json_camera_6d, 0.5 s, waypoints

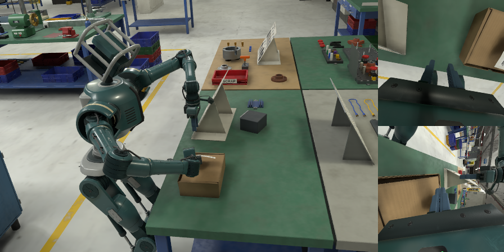R 6 137 1576, -2 -9 100, -17 -98 -9, 0. L 30 4 1773, 9 88 46, -20 47 -86, 31. Base. Camera 986, -8 -88 -46
{"right": {"position": [0.006, 0.137, 1.576], "rotation": [-0.985, 0.171, 0.000, -0.171, -0.981, -0.095], "gripper": 0.000}, "left": {"position": [0.030, 0.004, 1.773], "rotation": [0.977, 0.017, -0.213, -0.196, 0.470, -0.860], "gripper": 0.031}, "base": [0.000, 0.000, 0.000]}

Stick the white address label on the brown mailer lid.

{"right": {"position": [0.010, 0.146, 1.584], "rotation": [-0.987, 0.160, 0.002, -0.160, -0.985, -0.072], "gripper": 0.000}, "left": {"position": [0.055, 0.058, 1.689], "rotation": [0.976, 0.024, -0.218, -0.204, 0.464, -0.862], "gripper": 0.009}, "base": [0.000, 0.000, 0.000]}
